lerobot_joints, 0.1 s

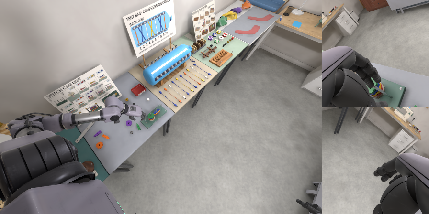R joints -8 59 125 41 -69 32, 455 -425 329, 0 0 -100, 100 0 0, 96, tips 15 -12 123, 26 105 124, 5 106 125, -16 106 122, -40 102 103. L joints -36 55 121 54 -39 -18, 315 375 157, -1 0 -100, -79 61 0, 33, tips 15 -24 124, 23 -72 125, 5 -72 125, -11 -40 66, -27 -37 59. Torso joints 802. Base. Head 45 62. Camera 205 46 916, 33 33 -88, 71 -71 0
{"right_j1.pos": -7.8, "right_j2.pos": 58.5, "right_j3.pos": 124.9, "right_j4.pos": 40.7, "right_j5.pos": -68.6, "right_j6.pos": 31.7, "right_grip.pos": 100, "right_thumb_x.pos": 15.0, "right_thumb_y.pos": -12.0, "right_thumb_z.pos": 123.1, "right_index_x.pos": 25.9, "right_index_y.pos": 105.4, "right_index_z.pos": 124.4, "right_middle_x.pos": 5.0, "right_middle_y.pos": 106.2, "right_middle_z.pos": 125.3, "right_ring_x.pos": -16.1, "right_ring_y.pos": 106.2, "right_ring_z.pos": 121.7, "right_little_x.pos": -39.7, "right_little_y.pos": 102.0, "right_little_z.pos": 103.2, "left_j1.pos": -36.3, "left_j2.pos": 54.9, "left_j3.pos": 121.4, "left_j4.pos": 54.0, "left_j5.pos": -39.0, "left_j6.pos": -17.5, "left_grip.pos": 35, "left_thumb_x.pos": 15.2, "left_thumb_y.pos": -23.7, "left_thumb_z.pos": 123.8, "left_index_x.pos": 22.7, "left_index_y.pos": -71.8, "left_index_z.pos": 125.1, "left_middle_x.pos": 5.0, "left_middle_y.pos": -71.8, "left_middle_z.pos": 125.3, "left_ring_x.pos": -11.3, "left_ring_y.pos": -39.8, "left_ring_z.pos": 65.7, "left_little_x.pos": -27.0, "left_little_y.pos": -37.4, "left_little_z.pos": 59.0, "t1.pos": 801.6, "forward.pos": 0.0, "left.pos": 0.0, "turn_left.pos": 0.0, "pan.pos": 45.0, "tilt.pos": 62.1}

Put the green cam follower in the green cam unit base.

{"right_j1.pos": -7.8, "right_j2.pos": 58.7, "right_j3.pos": 125.0, "right_j4.pos": 40.6, "right_j5.pos": -68.5, "right_j6.pos": 31.7, "right_grip.pos": 100, "right_thumb_x.pos": 15.0, "right_thumb_y.pos": -11.9, "right_thumb_z.pos": 123.1, "right_index_x.pos": 25.9, "right_index_y.pos": 105.4, "right_index_z.pos": 124.4, "right_middle_x.pos": 5.0, "right_middle_y.pos": 106.2, "right_middle_z.pos": 125.3, "right_ring_x.pos": -16.1, "right_ring_y.pos": 106.2, "right_ring_z.pos": 121.8, "right_little_x.pos": -39.7, "right_little_y.pos": 102.0, "right_little_z.pos": 103.2, "left_j1.pos": -40.5, "left_j2.pos": 52.4, "left_j3.pos": 122.6, "left_j4.pos": 42.7, "left_j5.pos": -36.0, "left_j6.pos": -5.2, "left_grip.pos": 34, "left_thumb_x.pos": 15.3, "left_thumb_y.pos": -25.3, "left_thumb_z.pos": 124.2, "left_index_x.pos": 22.7, "left_index_y.pos": -71.1, "left_index_z.pos": 125.5, "left_middle_x.pos": 5.0, "left_middle_y.pos": -69.9, "left_middle_z.pos": 125.4, "left_ring_x.pos": -11.3, "left_ring_y.pos": -40.1, "left_ring_z.pos": 66.1, "left_little_x.pos": -27.3, "left_little_y.pos": -37.4, "left_little_z.pos": 59.1, "t1.pos": 801.5, "forward.pos": 0.1, "left.pos": 0.0, "turn_left.pos": 0.0, "pan.pos": 45.2, "tilt.pos": 61.9}
